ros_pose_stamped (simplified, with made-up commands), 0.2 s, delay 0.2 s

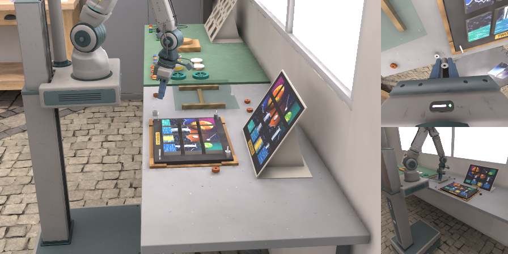R 328 -131 103, -20 6 -98, -27 -96 0, 17. Base. Camera 228 -2016 822, 10 90 -41, 99 -11 0
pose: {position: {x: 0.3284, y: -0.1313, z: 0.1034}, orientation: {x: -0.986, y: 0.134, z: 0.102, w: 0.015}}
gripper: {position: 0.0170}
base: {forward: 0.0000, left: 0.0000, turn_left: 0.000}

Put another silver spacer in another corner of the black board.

pose: {position: {x: 0.3124, y: -0.1816, z: 0.0878}, orientation: {x: -0.957, y: 0.270, z: 0.099, w: 0.030}}
gripper: {position: 0.0102}
